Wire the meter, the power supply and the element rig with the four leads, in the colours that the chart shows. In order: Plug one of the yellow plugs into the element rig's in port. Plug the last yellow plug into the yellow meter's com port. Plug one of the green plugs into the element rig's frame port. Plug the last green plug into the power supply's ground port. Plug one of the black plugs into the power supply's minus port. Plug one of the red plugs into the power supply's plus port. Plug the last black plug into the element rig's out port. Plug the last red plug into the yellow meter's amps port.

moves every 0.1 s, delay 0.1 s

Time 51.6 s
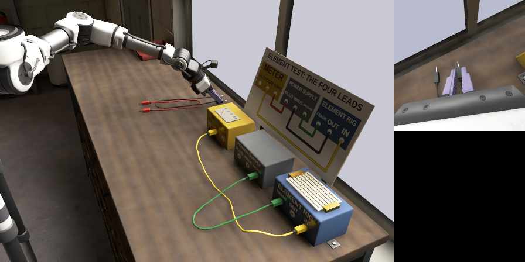C533 R527664559563577511517500402012e404590548

R500474500
R499476500
R500485500
hold
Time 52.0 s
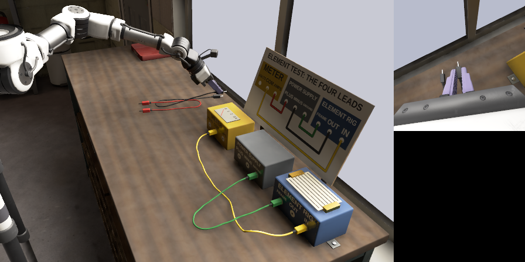C533 R527655559563577511517500402012e403585549

hold
hold
hold
R495490495e494490500
R490481488e489482500
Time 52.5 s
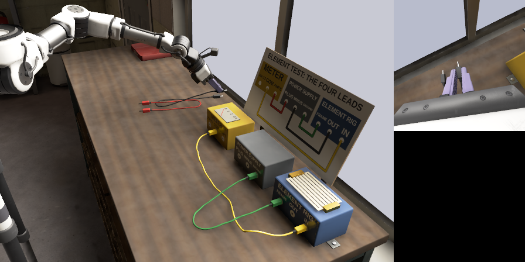C533 R527653559563577511517500402012e402585548

R483477475e484475499
R476479464
R473485455
R472491450
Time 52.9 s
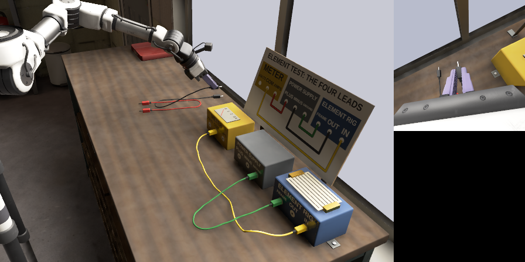C533 R520645549563576511518500402012e396575548

R476495444
R482496440
R489499438
R494500438500499500500
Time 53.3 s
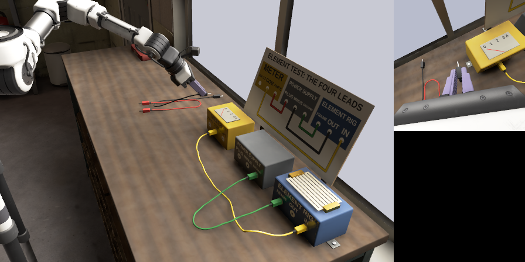C533 R510642525563576511518500402012e391570548

R498503439500497500500
R502505440500495500500
R507507441500494500500e554507487
R510509441500493500500
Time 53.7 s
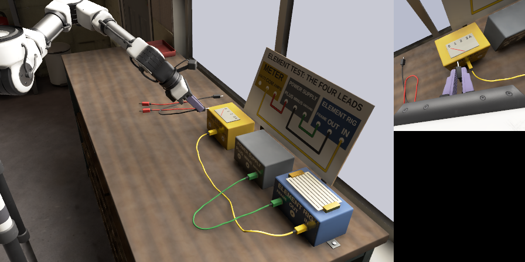C533 R509643499563576514522500402012e404573546

R511511442500493500500
R512514443500493500500
R515517446500493500500
R518521449500493500500
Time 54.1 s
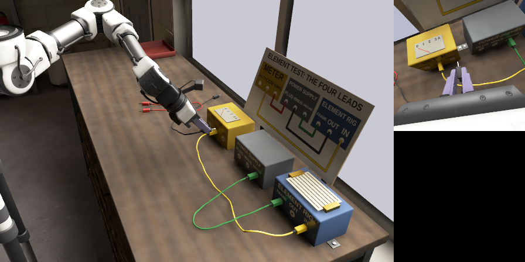C533 R513647474561576521532500405012e431578536

R523522452500494500500e550519456
R525522456500495500500e543518455
R525518466500497500500
R524513479
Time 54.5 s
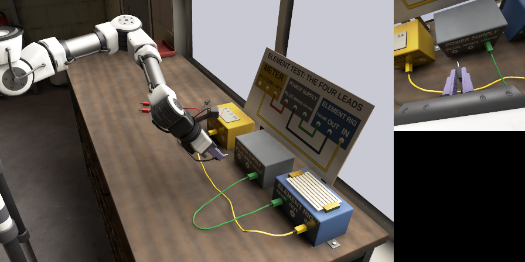C533 R523657453559576527541500409012e453587517

R520507492
R515504499499500500500
R510502502
R506501502
